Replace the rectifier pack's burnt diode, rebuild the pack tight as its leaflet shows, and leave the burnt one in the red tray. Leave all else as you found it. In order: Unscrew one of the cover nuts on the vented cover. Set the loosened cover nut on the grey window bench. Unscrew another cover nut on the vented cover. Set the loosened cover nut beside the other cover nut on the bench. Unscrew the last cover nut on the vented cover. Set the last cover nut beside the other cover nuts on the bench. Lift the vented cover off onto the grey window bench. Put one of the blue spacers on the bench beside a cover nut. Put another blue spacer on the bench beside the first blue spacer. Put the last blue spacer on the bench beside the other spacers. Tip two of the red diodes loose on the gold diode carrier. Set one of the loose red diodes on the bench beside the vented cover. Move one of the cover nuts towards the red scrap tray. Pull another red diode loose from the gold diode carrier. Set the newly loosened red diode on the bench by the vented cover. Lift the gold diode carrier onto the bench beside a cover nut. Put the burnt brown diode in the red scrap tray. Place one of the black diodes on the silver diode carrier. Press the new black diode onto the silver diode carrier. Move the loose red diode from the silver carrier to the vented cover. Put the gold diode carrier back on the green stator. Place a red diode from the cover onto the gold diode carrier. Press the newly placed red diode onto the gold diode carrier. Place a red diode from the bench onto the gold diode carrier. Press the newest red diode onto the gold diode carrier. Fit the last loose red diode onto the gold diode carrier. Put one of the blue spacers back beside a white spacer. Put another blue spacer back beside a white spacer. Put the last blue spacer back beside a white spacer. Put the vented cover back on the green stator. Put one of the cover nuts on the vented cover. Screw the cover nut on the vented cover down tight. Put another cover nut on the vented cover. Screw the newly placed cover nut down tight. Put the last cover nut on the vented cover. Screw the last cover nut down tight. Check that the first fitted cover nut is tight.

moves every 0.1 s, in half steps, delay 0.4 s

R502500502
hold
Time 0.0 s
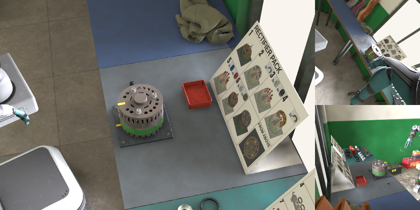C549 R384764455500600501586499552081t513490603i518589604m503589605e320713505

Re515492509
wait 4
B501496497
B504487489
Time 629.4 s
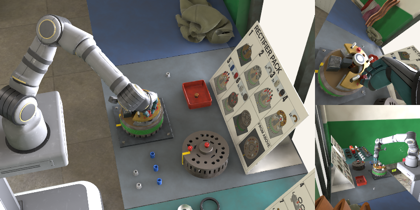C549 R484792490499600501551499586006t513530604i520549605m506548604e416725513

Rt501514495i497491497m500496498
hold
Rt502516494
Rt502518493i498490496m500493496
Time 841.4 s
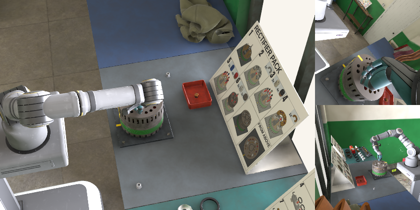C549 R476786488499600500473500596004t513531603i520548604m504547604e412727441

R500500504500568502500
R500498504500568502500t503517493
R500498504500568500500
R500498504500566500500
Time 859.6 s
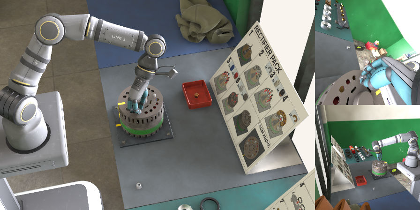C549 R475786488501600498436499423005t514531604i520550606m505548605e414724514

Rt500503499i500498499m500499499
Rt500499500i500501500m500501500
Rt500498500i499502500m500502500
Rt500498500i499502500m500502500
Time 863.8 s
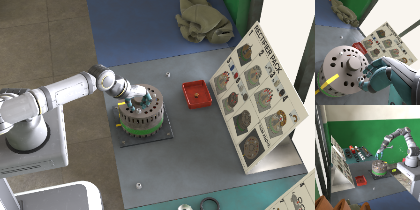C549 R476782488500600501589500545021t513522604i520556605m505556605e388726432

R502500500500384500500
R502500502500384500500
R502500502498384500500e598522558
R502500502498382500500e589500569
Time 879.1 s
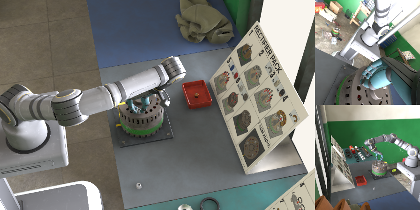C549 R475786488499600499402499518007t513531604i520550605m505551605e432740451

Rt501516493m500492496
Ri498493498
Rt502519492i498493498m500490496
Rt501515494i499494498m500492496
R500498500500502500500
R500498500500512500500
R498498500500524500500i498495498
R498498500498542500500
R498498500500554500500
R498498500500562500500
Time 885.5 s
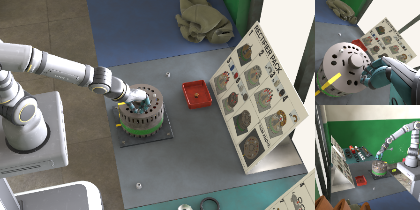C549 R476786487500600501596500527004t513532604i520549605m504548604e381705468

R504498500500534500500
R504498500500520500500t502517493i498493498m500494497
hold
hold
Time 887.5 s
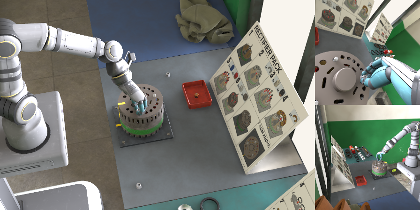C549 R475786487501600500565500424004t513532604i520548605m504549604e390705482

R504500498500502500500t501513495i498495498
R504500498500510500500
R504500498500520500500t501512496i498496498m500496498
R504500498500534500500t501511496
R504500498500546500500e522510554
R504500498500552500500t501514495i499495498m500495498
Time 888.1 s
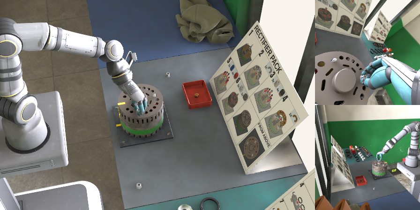C549 R475786487501600501563500422004t513532604i520549605m505549604e390705484

R504500498498554500500t502516494i498494498m500494498e522520578
R504500498498556500500t502518493i498493498m500493497
R504498498498554500500
R502500496500546500500t502517493
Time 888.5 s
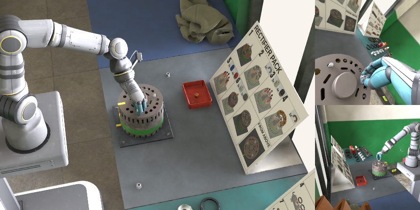C549 R475787487501600501548500412005t513531604i520549604m505548604e393706489

R502500496500534498500t502515494m500494497
R502500496500520500500t502513495i499495498m501495498
Rt502512496
Rt502511496m501496498
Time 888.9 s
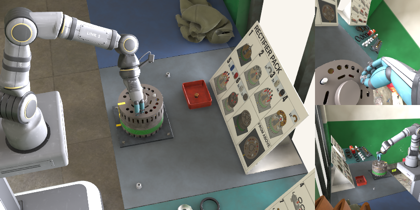C549 R475786487501600500515500401004t513532604i520549605m504549604e398710502

Ri498496498
Rt501511496
R502500496500502500500
R502500496500510500500t502514495i498493498m500495498
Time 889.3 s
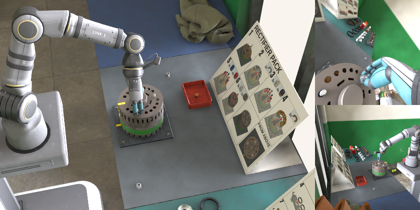C549 R475786487501600500499500400005t513532604i521549605m505549604e400712506

R502500496500520500500t502516494i498492498m500493497
R502500496500534500500t502517493i498492497
R502498496500546500500e530530535
R502498496500554500500t502515494i499493497m500494497
R502498496500556500500t502514495i499494498
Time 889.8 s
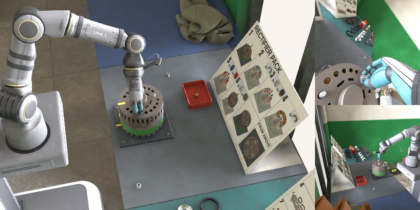C549 R475786487501600500494500400005t513532604i520549605m505549604e401713507

R502498496500556500500t503514495
R502498496500554500500
R500500496500544500500
R500500496500534500500t505513495m500494497e524514498
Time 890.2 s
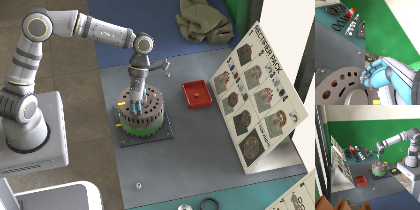C549 R475786487500600500468500405005t512532604i521549605m505549605e406717512

R500498496500520500500i498496498
Ri498496499
R500498498
Rt506516494i498493498m499492497
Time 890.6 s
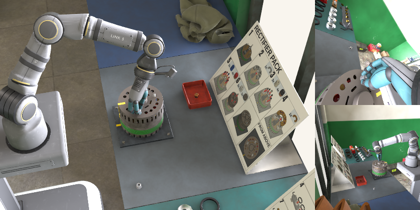C549 R475786488500600499438500421005t511532604i521548605m505550604e414723514

hold
Rt505512496i499494498m500495498
Rt502504499i500498499m501499499
Rt500499500i500501500m501501500
Rt500499500i500502500m500502500
Rt500498500i500502500m500503500
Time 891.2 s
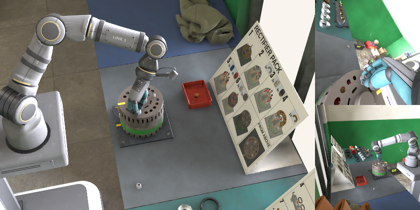C549 R475786488500600499435500424005t511531604i520550605m505549604e414724514

Rt500498500i500503500m500503500
R500500498t501494500i500505500m500506500
Rm500504500
Rt502495500
Rm500500501
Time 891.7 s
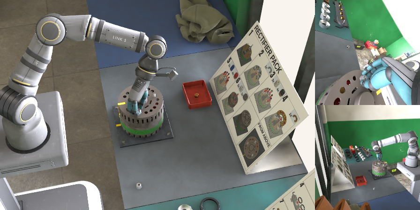C549 R475786487500600499435500424010t510529604i521552605m505552604e414724514

Rt501499500m500500501
hold
hold
hold
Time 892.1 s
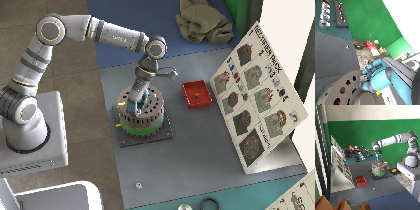C549 R475786487500600499435500424020t512523604i521556605m505556605e414724514

R500500500500482500500
R500500500500462500500
R500498500500434500500e451466491
R500498500500414500500
R500500500500402500500e428444459
R500500498500402498500
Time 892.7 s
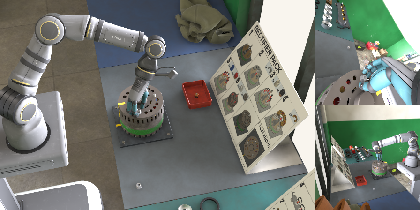C549 R475786487500600499444500417021t512522604i521556605m506556605e412722514

R500500500500418498500
R500500500500438500500
R500500500500464500500
hold
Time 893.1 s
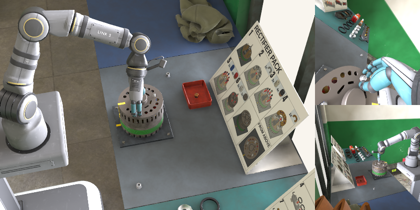C549 R475786487501600500490500400021t512522604i521556605m506556605e403716511

hold
hold
Rt500503500i499497500m500497500
Rt500505500i499495500m500494500
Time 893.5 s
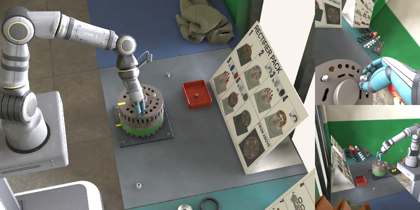C549 R475786487501600500527500404021t512522604i521556605m506556605e394709501

hold
Rt500505500i500495500m500495500
Rt500501500i500499500m500499500
Rt501509497i500496498m500495497
Rt502519493i499491497m499490495
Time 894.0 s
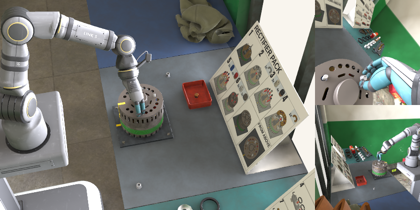C549 R475786487501600500527500404013t512526604i520552605m506551606e394709501

Rt502519492i499491497m499489495
R502500500t503522490i498490496m499487493
hold
Rt505523490i498489496m499485493
Rt505524489i498488495m499484492
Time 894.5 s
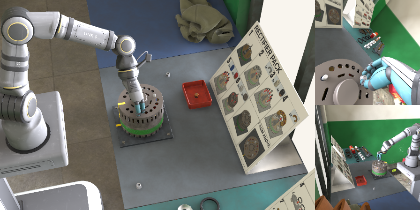C549 R475786487501600500527500404007t512530604i520549605m505551605e394709501

Rt506526487i497487495m498483491
hold
Rt506521490i497489496m495486493
Rt506518492i499491496m496488494
Rt506514494i499492497m497489495
R500500500500506500500t506512496i499493498m500493497
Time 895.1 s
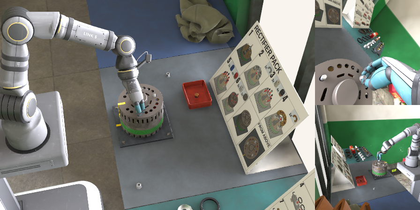C549 R475786487501600500527500404002t510534603i520548604m509549605e395709501

R502500502500514500500t505510497i499494498m499494498
R502500502500524500500t505509497e516512518
R502500502502532500500t504507498i499496499m499496499
R502500500502536500500t504504499i499497499m500496499
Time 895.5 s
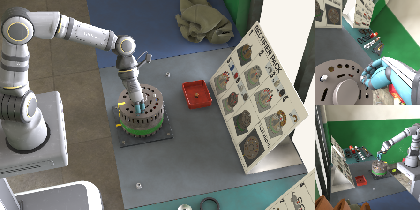C549 R475786487501600500527499404002t510534603i520548605m506548605e395709501

R502500500500538500500t504503499m500497499
R502500500500538502500t505502499i499498499m500498499
R502500500500538500500t504501500
R502500500500532500500
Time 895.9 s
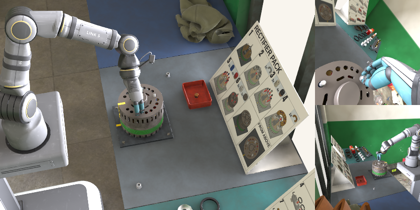C549 R475786487501600500514499401002t510533603i520548605m505548605e397711504

R502500502500524500500t505506499i499495499m500497499
R502500500500514500500t505511497i499493498m500495498
hold
Rt503508497i499495498
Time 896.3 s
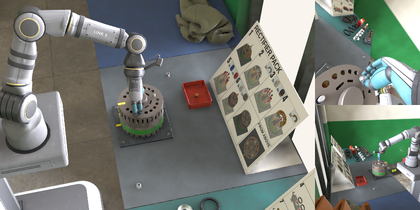C549 R475786487501600499490499401004t509532603i520549605m506548605e401715510

R502502500t502505498i499496498m499496498
Rt502501499i499498499m500498499
R502500500502502500500e503498494
R502500500502508500500t502505498i499497499m500497499
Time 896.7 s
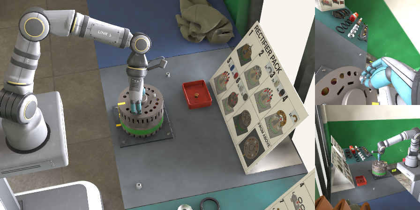C549 R475786487501600499479499402004t511532604i520548605m506549606e403717512

R502500500500514500500t501510497i499494498m500495499
R502500500500524500500t501515494i498491497m499492497
R502500500500532500500t501514495i498492497
R502502500500536500500
R500502500500538500500t502510497i499495498m500493497e529518505
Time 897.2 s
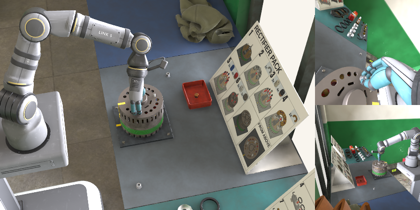C549 R475786487501600500476500403005t512531603i520548605m506549605e404717511

R500502500500538500500
R498502500502538500500
R500502502502532500500
R500502502502524500500t503508498i499496499m499493498
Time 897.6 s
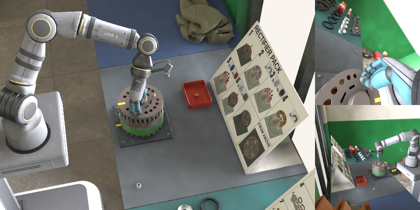C549 R475786487501600499457499410003t510533603i519547605m505549606e408720514

Rt503506498i499497499m499494498
R498502502500506500500t503505498i499498499m499494498
R498502502t504503499i499499499m499495498
Rt504502500i499500500
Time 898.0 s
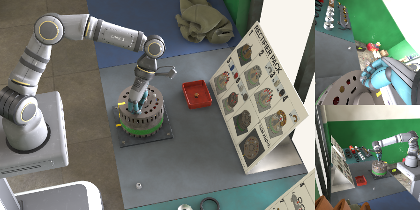C549 R475786487501600499438500421003t509533603i520547604m506550606e413723514

Rt504504499i499498499
Rt502505499i499497499
Rt500502499i500498499m500499500
Rt499499500i500499500m500502501
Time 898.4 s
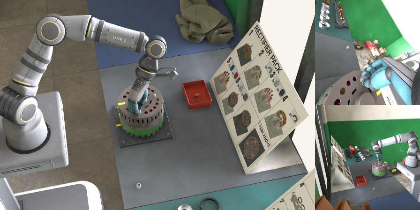C549 R475786487501600498435499424004t509532603i520548605m506550606e414724514

Rt499498500i500500499m500503501
Rt499498500i500501499m500504500
Rt499497500i500501499m501504500
Rt500494500i500505500m501508500
Rt502494500i499506500m500506500
Rt503495501i499505501m499503500
Ri500502501
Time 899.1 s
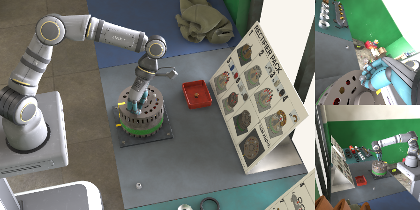C549 R475786488501600499435500424008t510530604i520551605m505550605e414724514

hold
Rt501499500i500499500
hold
hold
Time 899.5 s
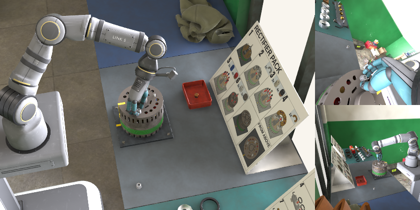C549 R475786488501600499435500424020t511524604i520556605m506557605e414724514

hold
R502494498
R502486498
R502478498500496500500
R500474500500490500500
R500472496500482500500
R499474494500476500500
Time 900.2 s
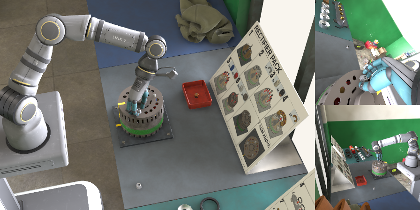C549 R475786488501600499435499424021t512522604i520556605m505556605e414724514

R499484494500482502500e485482489
R500492496500490502500
R502498498
hold
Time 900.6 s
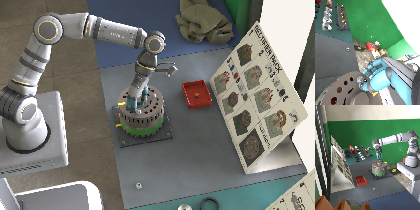C549 R475782487501600499439499420021t512522604i520556605m505556605e412722514

hold
R501500494500492500500
R501500488500484500500
R500498482500472500500
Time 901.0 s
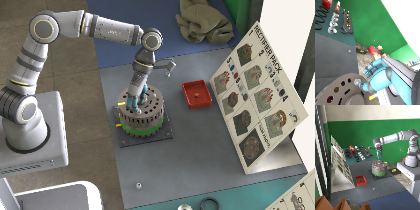C549 R475780487500600499447499415021t512522604i520556605m505556605e410720512

R500498476500464500500t500499500i500501500m500501500
R499498472500458498500
R501500470500456500500
R501500468500456500500e466470463
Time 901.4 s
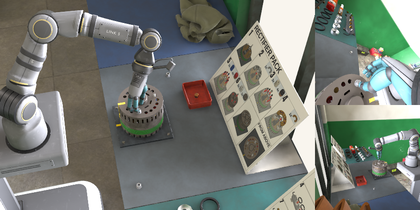C549 R475780485500600499452499412021t512522604i520556605m505556605e410719512

R501500468500456500500
R501500466500456500500
R501500466500458500500
R500500464500458500500
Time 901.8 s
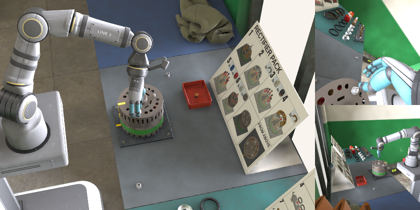C549 R475780480500600499480499402023t512521604i520557605m505557605e403713507

R500500464500456500500
R502500462500456500500
R502502462500458500500
R502506460500458500500
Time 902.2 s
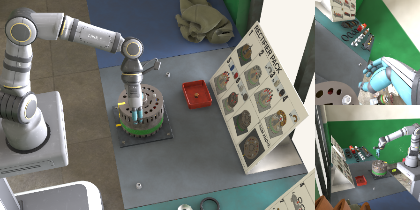C549 R475780474501600499505499400023t512521604i520557605m505557605e398710501

R502510458500456500500e474492400
R501516454502456500500
R501520452502456498500
R501524450500458498500e475508430
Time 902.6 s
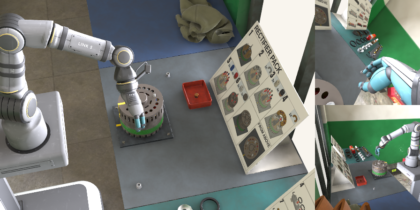C549 R476780467501600500532500405023t512521604i520557605m505557605e392706489

R501528448500458500500
R501530448500458500500
R501532448500456500500
R499534450500456500500
